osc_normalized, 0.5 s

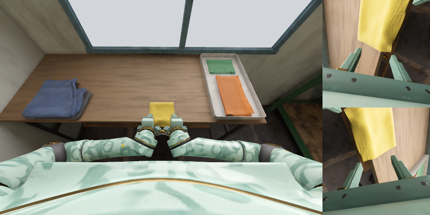R 350 -62 843, 68 1 -74, 74 -1 68, 68. L 352 55 843, 68 -2 -73, -73 0 -68, 68. Base. Head 0 60. Camera 116 0 1408, 50 0 -87, 0 -100 0

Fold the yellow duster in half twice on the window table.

[-0.109, 0.000, -0.249, 0.001, -0.380, 0.009, -0.24, -0.108, -0.013, -0.225, -0.011, -0.377, -0.008, -0.23, 0.000, 0.000, 0.000, 0.000, 0.000]
